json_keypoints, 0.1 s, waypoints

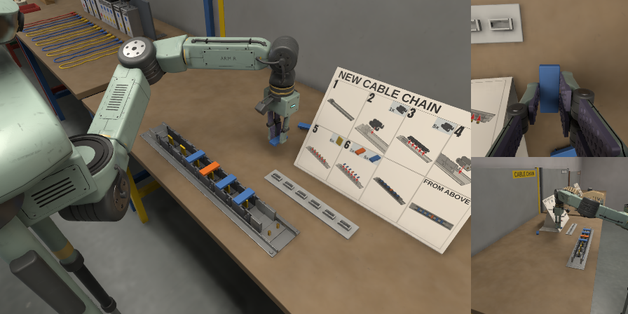R 729 -52 88, 2 0 -100, 4 100 0, 21. Base. Camera 185 -506 643, 47 57 -67, 75 -66 -4
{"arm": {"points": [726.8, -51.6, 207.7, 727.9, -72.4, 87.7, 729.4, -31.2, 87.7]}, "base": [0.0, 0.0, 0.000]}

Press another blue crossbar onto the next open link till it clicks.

{"arm": {"points": [683.6, -9.3, 222.7, 684.5, -19.7, 102.7, 685.2, 0.7, 102.7]}, "base": [0.2, 0.1, 0.000]}
